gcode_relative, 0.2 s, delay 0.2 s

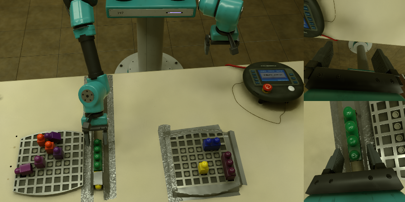R 927 -227 54, 67 5 -74, 7 -100 0, 57. L 637 255 253, 0 0 -100, 0 -100 0, 94. Camera 1503 -39 1168, -56 2 -83, 2 100 1

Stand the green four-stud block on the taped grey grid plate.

T1 G91 G1 X3.4 Y0.7 Z-2.8 A0.0 B-0.3 C0.0 S57.1
